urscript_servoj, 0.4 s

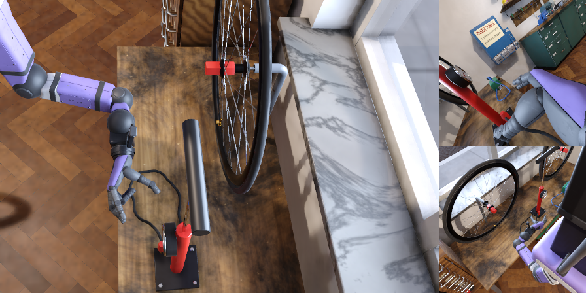R joints -77 3 91 76 -12 78, 376 342 156, 75 62 -24, 64 -77 0, 93, tips 15 -10 122, 24 103 119, 6 105 123, -9 31 78, -19 33 71. Torso joints 256. Base. Camera 830 351 1282, -47 17 -86, 11 98 13
servoj([-1.3423, 0.0494, 1.5944, 1.3226, -0.2129, 1.3546])
rq_move(0)
set_thumb([0.015, -0.010, 0.122])
set_index([0.024, 0.103, 0.119])
set_middle([0.006, 0.105, 0.123])
set_ring([-0.009, 0.031, 0.078])
set_little([-0.019, 0.033, 0.071])
set_torso([0.256])
set_base([0.000, 0.000, 0.0000])

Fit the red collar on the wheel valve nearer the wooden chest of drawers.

servoj([-1.3426, 0.0496, 1.6266, 1.3298, -0.2210, 1.3222])
set_middle([0.005, 0.105, 0.123])
set_little([-0.018, 0.033, 0.071])
set_torso([0.211])
